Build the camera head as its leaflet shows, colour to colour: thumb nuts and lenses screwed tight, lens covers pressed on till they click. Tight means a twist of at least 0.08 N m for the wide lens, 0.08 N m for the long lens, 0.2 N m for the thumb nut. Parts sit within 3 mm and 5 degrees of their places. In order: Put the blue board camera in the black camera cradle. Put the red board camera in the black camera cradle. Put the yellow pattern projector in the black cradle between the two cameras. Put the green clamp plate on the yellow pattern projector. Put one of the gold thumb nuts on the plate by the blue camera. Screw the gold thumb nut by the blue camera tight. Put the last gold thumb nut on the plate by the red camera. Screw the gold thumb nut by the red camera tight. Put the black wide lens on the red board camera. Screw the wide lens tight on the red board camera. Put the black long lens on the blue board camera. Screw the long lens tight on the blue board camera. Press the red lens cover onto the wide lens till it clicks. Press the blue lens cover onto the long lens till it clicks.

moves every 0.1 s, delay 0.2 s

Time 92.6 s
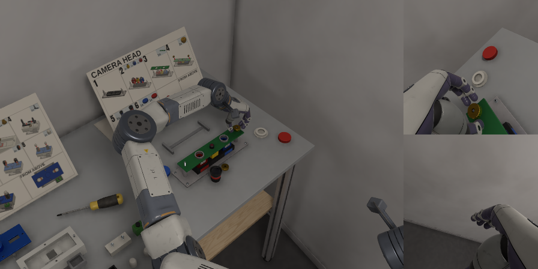C546 R613707350500600500596500530096t515488623i521606624m504606625r487607622l472604602e601676262 L535756508499600499431499428030t515476624i524431625m507431625r490460563l479461558e464684435

L502499500500459499500r500500502
L502500500500458500500r500500502e577459482
L502501500500453500500e572476486
L502501499500448500500e548497497
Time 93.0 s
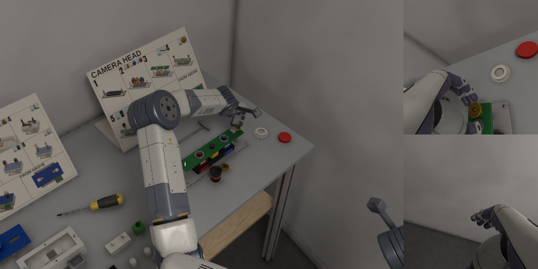C546 R613707350500600500596500530096t515488623i521606624m504606625r487607622l472604602e601676262 L535756508500600500473500404030t515476624i524431625m507431625r490460565l478461559e488663429

L500500500500445500500e526514508
L498499502500445500500
L497500502500445500500
L500500501500445500500
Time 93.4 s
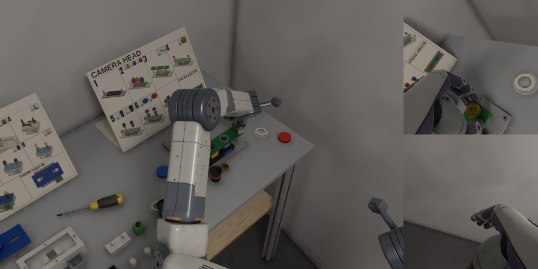C546 R613707350500600500596500529096t515488623i521606624m504606625r487607622l472604602e601676262 L536756508500600500542500409030t515476624i524431625m507431625r490460566l478461559e504666429

L501500499500445500500e534540516
L500501499499448500500
L498501500499466500500
hold
